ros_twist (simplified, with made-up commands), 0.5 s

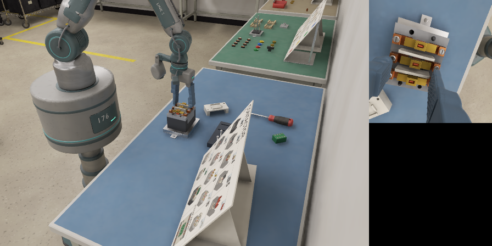R 416 169 113, -8 -4 -100, -99 -12 9, 56. Base. Camera 1017 -691 732, -45 69 -57, 84 54 -2

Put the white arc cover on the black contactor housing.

twist: {linear: {x: 0.010, y: 0.024, z: 0.064}, angular: {x: 0.01, y: -0.02, z: -0.12}}
gripper: {position: 0.056}
cmd_vel: {linear: {x: 0.000, y: 0.000}, angular: {z: 0.000}}
